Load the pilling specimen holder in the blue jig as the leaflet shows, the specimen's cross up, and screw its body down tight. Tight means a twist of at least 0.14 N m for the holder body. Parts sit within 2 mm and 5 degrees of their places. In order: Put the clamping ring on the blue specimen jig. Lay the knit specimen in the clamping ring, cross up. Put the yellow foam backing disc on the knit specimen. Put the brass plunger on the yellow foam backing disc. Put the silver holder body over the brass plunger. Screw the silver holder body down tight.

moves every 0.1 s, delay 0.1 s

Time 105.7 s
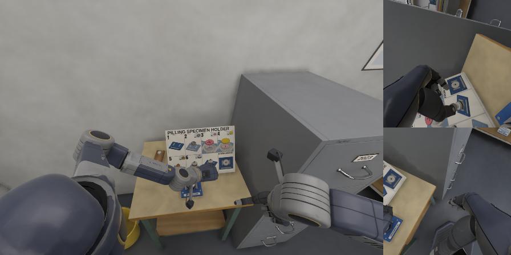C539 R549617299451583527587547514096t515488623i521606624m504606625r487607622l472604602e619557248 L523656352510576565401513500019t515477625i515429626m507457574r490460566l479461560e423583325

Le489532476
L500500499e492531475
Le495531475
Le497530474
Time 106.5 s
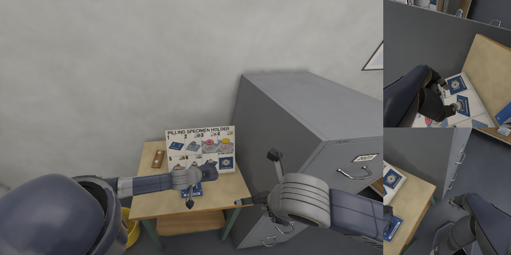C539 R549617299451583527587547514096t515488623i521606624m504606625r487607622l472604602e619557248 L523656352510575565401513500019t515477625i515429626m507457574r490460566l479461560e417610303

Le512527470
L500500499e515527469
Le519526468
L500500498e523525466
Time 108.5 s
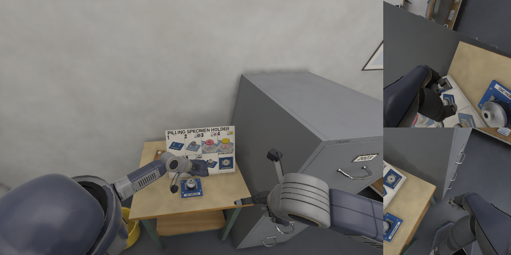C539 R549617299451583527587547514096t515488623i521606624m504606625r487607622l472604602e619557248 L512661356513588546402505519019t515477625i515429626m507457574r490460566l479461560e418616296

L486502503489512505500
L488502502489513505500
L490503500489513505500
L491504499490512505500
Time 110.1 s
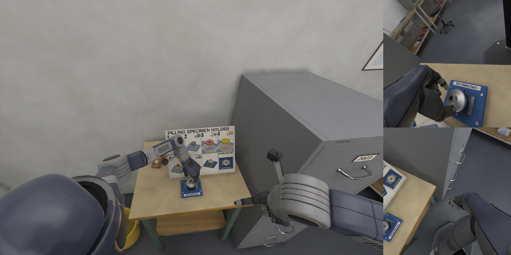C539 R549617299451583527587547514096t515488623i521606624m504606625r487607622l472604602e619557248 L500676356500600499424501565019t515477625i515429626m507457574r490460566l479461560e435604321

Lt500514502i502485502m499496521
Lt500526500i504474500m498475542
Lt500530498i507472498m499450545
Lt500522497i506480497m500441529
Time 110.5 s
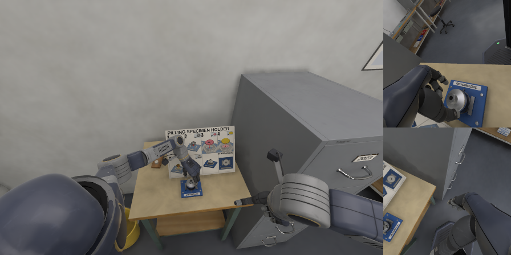C539 R549617299451583527587547514096t515488623i521606624m504606625r487607622l472604602e618557248 L500677356500600500424500565053t515495626i517409627m504446607r490460566l479461560e435604321

Li505490498m502463509
Lt500504499m502481500
Lm501494499
L500500499500497500500t500496501i500504501m500504500
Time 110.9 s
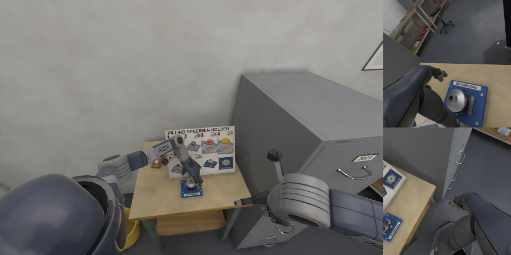C539 R549617299451583527587547514096t515488623i521606624m504606625r487607622l472604602e618557248 L500676356500600500424500565096t515512623i524394624m506396626r490460566l479461560e435604321

L500500499500478501500t500488501i500512501m500511499
L500500499500457501500i500514501m500512500e466514470
L499500498501447501500t500488500i500512500m500511500
L499499498501447500500t500497500i500501500m500503500
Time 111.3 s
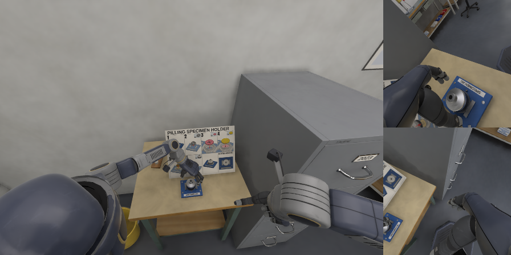C539 R549617299451583526587547514096t515488623i521606624m504606625r487607622l472604602e618557248 L500677356499600499404499527079t515501624i524407626m506406625r490460566l479461560e427607314

L500498499500452500500t500497500i500501500m500502500e478509469
L501499499500457500500t500496500i500501500m500501500
L502500498500459500500t500499500i500499500m500501500
L502500498500459500500t500498500i501500500m500501500e508527468
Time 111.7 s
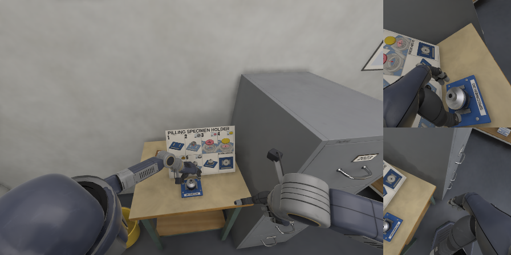C539 R549617299451583527587547514096t515488623i521606624m504606625r487607622l472604602e619557248 L500677356499600499409499459071t515496624i523410626m506410625r490460566l479461560e417612300

L501500499500458501500t500494500i500503500m500504500r500500499l500500499
L500499499500455501500t500498500i500501500m500501500r500500499l500501500
L499499499501452501500t500493500i499502500m500504500l500500499
L499500499500451502500t500503500i500501500m500499500r500500501l500500501
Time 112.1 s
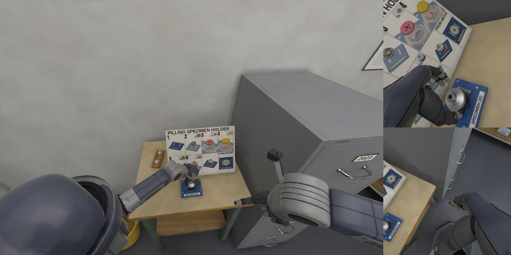C539 R549617299451583527587547514096t515488623i521606624m504606625r487607622l472604602e619557248 L501676356501600499453500412066t515492624i524411626m506412625r490460565l479461559e425626285

L499501498500452502500e547519489
L498503497499453502500
L497503498499453502500
L498501498500453502500e521492541
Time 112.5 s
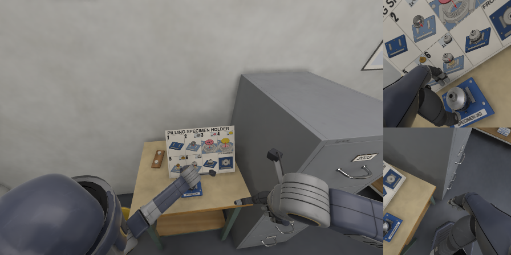C539 R549617299451583527587547514096t515488623i521606624m504606625r487607622l472604602e618557248 L500676357501600499522499402068t515494624i524412626m506411625r490460566l479461560e444635278

L498500499500451502500
L499499499500448501500
L500499498500446501500
L501499498499445501500e540482536
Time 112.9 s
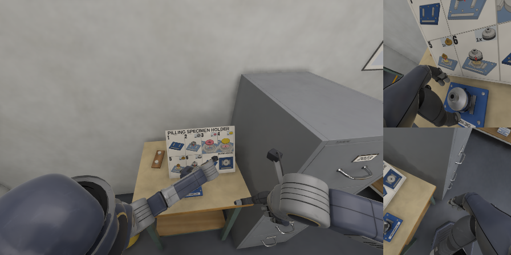C539 R549617299451583527587547514096t515488623i521606624m504606625r487607622l472604602e618557248 L500677357501600501583500444068t515495624i524412626m506411625r490460566l479461560e455631294

L501498497499453501500
L500498498499466501500
L500499498499475500500e514486517
L499499498499477500500e502479527
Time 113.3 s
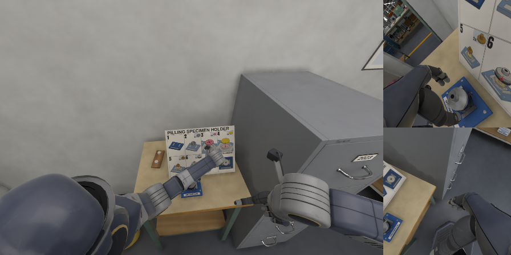C539 R549617299451583527587547514096t515488623i521606624m504606625r487607622l472604602e618557248 L500676356500600500600500503068t515495624i524412626m506411625r490460566l479461560e468625305

L498499499500478500500e499477528
L498504501500485500500
L499511501499494499500
L499516500
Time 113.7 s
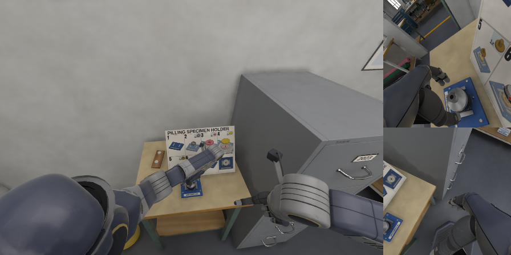C539 R549617299451583527587547514096t515488623i521606624m504606625r487607622l472604602e618557248 L500678356500600500596500529068t515495624i524412626m506411625r490460566l479461560e470618313

L499518500
L499516499
L499513499
L499507499
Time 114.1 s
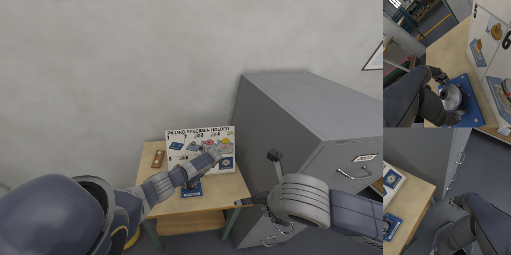C539 R549617299451583527587547514096t515488623i521606624m504606625r487607622l472604602e618557248 L500686357500600499596500529068t515495624i524412626m506411625r490460566l479461560e472618313

L499502499
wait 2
Lt500497500i500502500m500503500
Lt500495500i500504500m500505500
Lt500495500i500504500m500505500
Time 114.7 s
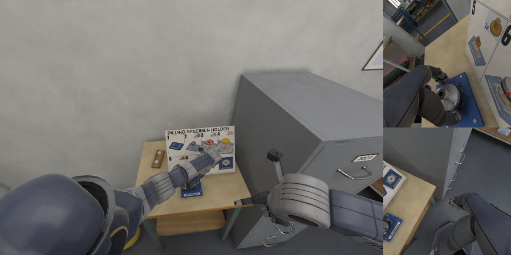C539 R549617299451583527587547514096t515488623i521606624m504606625r487607622l472604602e618557248 L500687357500600499596500529068t515494624i524412626m506412625r490460566l479461560e472618313

Lt500495500i500504500m500505500
Lt500496500i500505500m500505500
Lt500501500m500505500
Lt500501500i500505500m500505500
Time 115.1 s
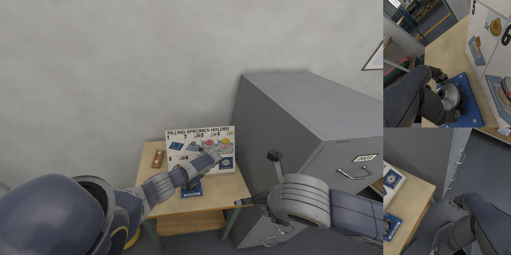C539 R549617299451583527587547514096t515488623i521606624m504606625r487607622l472604602e618557248 L500687357501600499596500529057t515490624i524418626m506418625r490460566l479461560e472618313

Li500505500m500505500
Li500505500m500505500
Li500502500m501500500
Lt500493499i500502499m500502499r500500499l500500499
Lt501485499i499505499m500505498r500500497l501500497
Lt501480498i499508499m499508498
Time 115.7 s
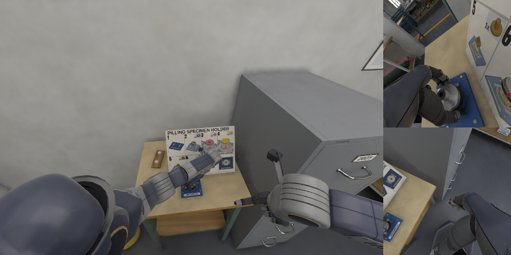C539 R549617299451583527587547514096t515488623i521606624m504606625r487607622l472604602e618557248 L500687357500600499596500529053t515491624i524423626m507423625r490460566l479461560e472618313

Lt501482498r500500497
Lt501481498i499510499m500510498r500500497l501500497
Lt501482498r500500497
Lr500500497
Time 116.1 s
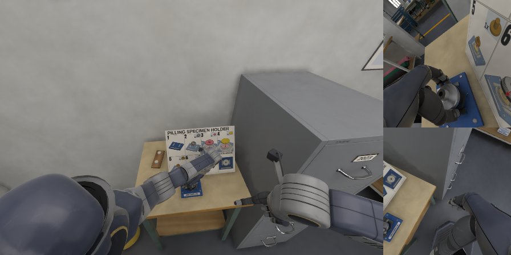C539 R549617299451583527587547514096t515488623i521606624m504606625r487607622l472604602e618557248 L500687357500600499596500529050t515488624i524423625m506424625r490460563l479461557e472618313

L500499499501501500500r500500497l500500498
L500499500501516500500e490504499
L499500500500536499500t500481498r500499497l500500498
L499500501500547499500
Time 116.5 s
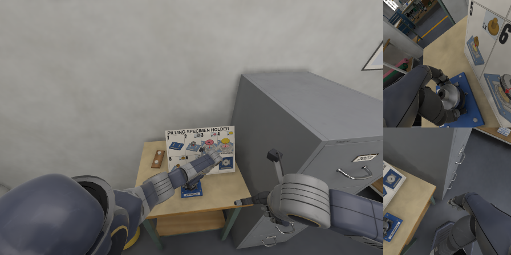C539 R549617299451583527587547514096t515488623i521606624m504606625r487607622l472604602e618557248 L500687357500600500598500519050t515488624i524424626m506424625r490460559l479461554e470619312

L500500501500550499500e465510488
L500500500500550500500r499499499l500499499
L500500500500549500500e459505486
L501500500500549499500
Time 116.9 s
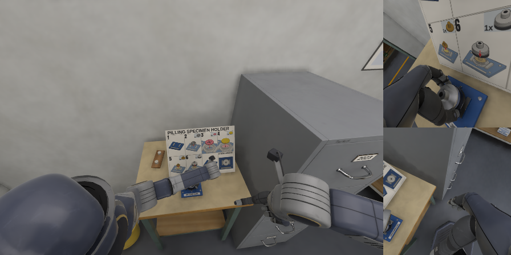C539 R549617299451583527587547514096t515488623i521606624m504606625r487607622l472604602e618557248 L500687358500600499586499449050t515489624i524424626m506424625r490459557l479461552e455624307

L501500500500549499500r500499499l500499499e455496487
L501500500501549499500e454488494
L501500500500549499500
L501500499500549499500e457471508
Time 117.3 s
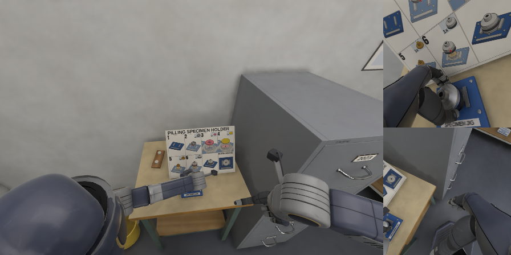C539 R549617299451583527587547514096t515488623i521606624m504606625r487607622l472604602e619557248 L501687358500600500529500404049t514489624i524424626m506424625r490458556l478459551e436622302

L501500499500550499500
L501500499500550499500t503481498r500499499l500499500e472450530
L501500499500549499500
L501500498499547499500
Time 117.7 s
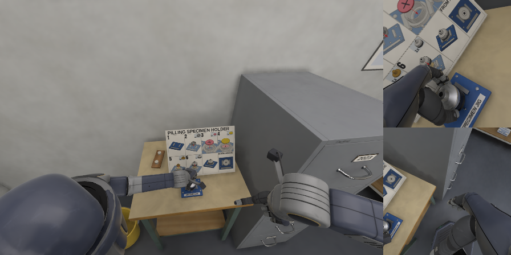C539 R549617299451583527587547514096t515488623i521606624m504606625r487607622l472604602e619557248 L501687357500600500455500410049t515489625i524424626m506424625r490458556l478459551e420606309

L501500499500544499500
L501499502500533499500
L501498502500515500500
Lt499482497
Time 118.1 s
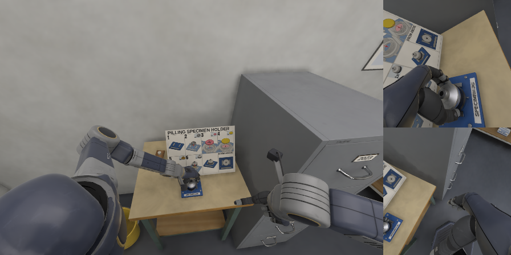C539 R549617299451583527587547514096t515488623i521606624m504606625r487607622l472604602e619557248 L501687356501600499411500454049t517488625i524424626m506424625r490457556l478458551e430576330

hold
hold
hold
Lt499486499i499507499m500507499
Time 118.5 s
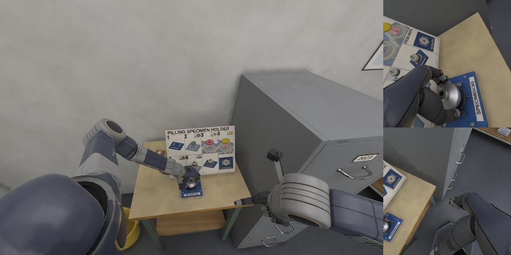C539 R549617299451583527587547514096t515488623i521606624m504606625r487607622l472604602e619557248 L501687357501600499410500456050t517488624i524424626m506424625r490457556l478458551e432575332

Lt500495500i500502500m500502500
L500499500500499500500t500501500i500499500m500499500
L500499500500497500500t500501500i500497500m500497500
L500499499500490500500t500502500i500496500m500496500
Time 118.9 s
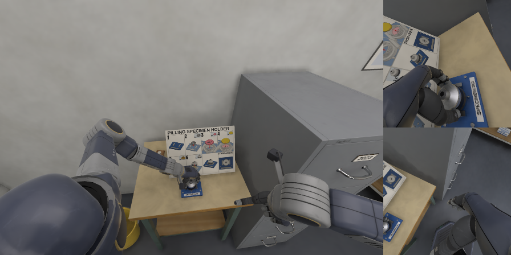C539 R549617299451583527587547514096t515488623i521606624m504606625r487607622l472604602e618557248 L501687357501600499410500456052t517490625i524423626m506424626r490457556l478458551e432575332

L500500497500482500500t500503500i500496500m500495500e469538474
L500501496500470500500t499506500i500492500m500491500r500502504l501502503e465563455
L499500498500459501500t499503500r500501503l500501503e477579442
L499498500500452501500t498500500r500502507l501502505
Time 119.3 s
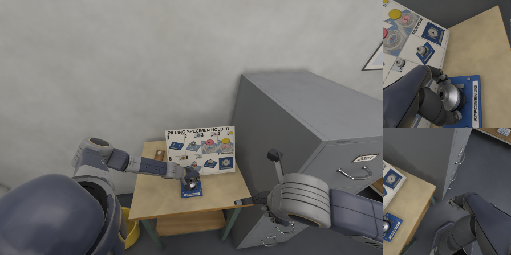C539 R549617299451583527587547514096t515488623i521606624m504606625r487607622l472604602e619557248 L501688356501600499426500433061t517494625i524418626m506418626r490458556l478458551e420591320

L499498500500450501500r500501504l500501503e521563455
L500500499501450501500t499498500l500500502
L500501499501450501500r500500502l500500502e543538483
L500501498500450501500t500499500r500500502
